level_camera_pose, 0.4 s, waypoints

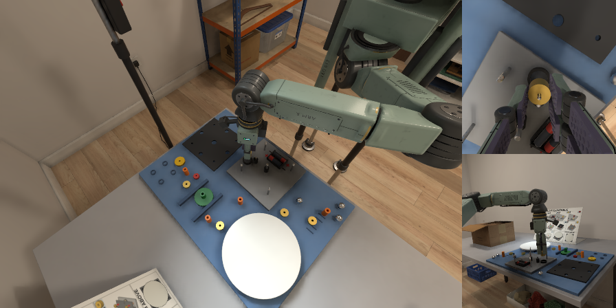R 30 578 365, 0 100 -1, 20 1 98, 22. Base. Camera 666, -4 85 52, 100 4 0
R507644341500600499520501598022 B500500500

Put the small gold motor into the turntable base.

R507650341500600500520500598015
